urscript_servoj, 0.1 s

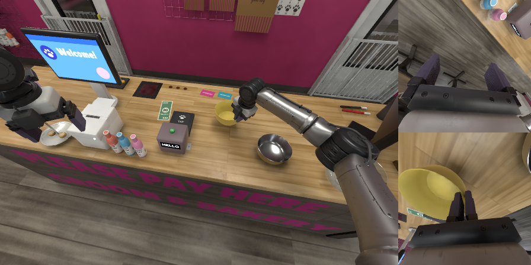R joints 66 44 -65 73 70 -85 99, 641 -359 122, 13 3 -99, -95 -27 -13, 7. L joints 88 36 -63 85 86 -115 48, 581 230 357, 0 0 -100, 0 -100 0, 94. Torso joints 356. Camera 230 -24 676, 56 -19 -80, -32 -95 0
servoj([1.1564, 0.7658, -1.1327, 1.2703, 1.2192, -1.4842, 1.7309]) # right
rq_move(235) # right
servoj([1.5274, 0.6229, -1.1024, 1.4905, 1.4949, -2.0091, 0.8428]) # left
rq_move(0) # left
set_torso([0.356])

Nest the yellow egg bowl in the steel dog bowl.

servoj([1.1622, 0.7936, -1.1211, 1.3143, 1.2314, -1.5082, 1.7430]) # right
rq_move(254) # right
servoj([1.5279, 0.6228, -1.1027, 1.4895, 1.4941, -2.0092, 0.8418]) # left
